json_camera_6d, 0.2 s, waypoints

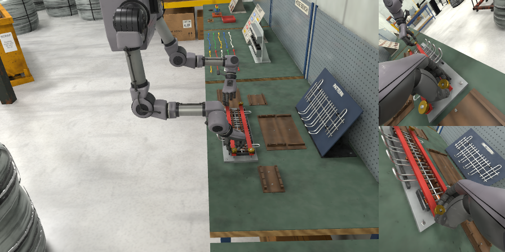R 205 107 1498, 6 85 53, 82 -35 46, 22, tips 15 29 124, 22 67 125, 5 66 125, -11 40 59, -27 37 54. L 219 -137 1894, 8 85 53, 26 -53 81, 22, tips 15 -28 124, 22 -65 125, 5 -65 125, -12 -41 58, -27 -38 54. Base. Camera 955, -7 -85 -52
{"right": {"position": [0.205, 0.107, 1.498], "rotation": [-0.568, -0.405, 0.717, 0.821, -0.346, 0.455], "gripper": 0.022, "thumb": [0.015, 0.029, 0.124], "index": [0.022, 0.067, 0.125], "middle": [0.005, 0.066, 0.125], "ring": [-0.011, 0.040, 0.059], "little": [-0.027, 0.037, 0.054]}, "left": {"position": [0.219, -0.137, 1.894], "rotation": [-0.961, -0.074, 0.266, 0.264, -0.526, 0.808], "gripper": 0.022, "thumb": [0.015, -0.028, 0.124], "index": [0.022, -0.065, 0.125], "middle": [0.005, -0.065, 0.125], "ring": [-0.012, -0.041, 0.058], "little": [-0.027, -0.038, 0.054]}, "base": [0.000, 0.000, 0.000]}

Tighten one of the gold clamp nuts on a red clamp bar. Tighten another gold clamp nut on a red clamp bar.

{"right": {"position": [0.206, 0.107, 1.498], "rotation": [-0.169, -0.509, 0.844, 0.983, -0.147, 0.108], "gripper": 0.008, "thumb": [0.016, 0.040, 0.121], "index": [0.022, 0.061, 0.124], "middle": [0.005, 0.061, 0.123], "ring": [-0.011, 0.041, 0.058], "little": [-0.027, 0.038, 0.054]}, "left": {"position": [0.220, -0.137, 1.892], "rotation": [-0.759, -0.297, 0.580, 0.648, -0.438, 0.624], "gripper": 0.007, "thumb": [0.015, -0.040, 0.121], "index": [0.022, -0.060, 0.124], "middle": [0.005, -0.059, 0.123], "ring": [-0.011, -0.041, 0.057], "little": [-0.027, -0.039, 0.053]}, "base": [0.000, 0.000, 0.000]}
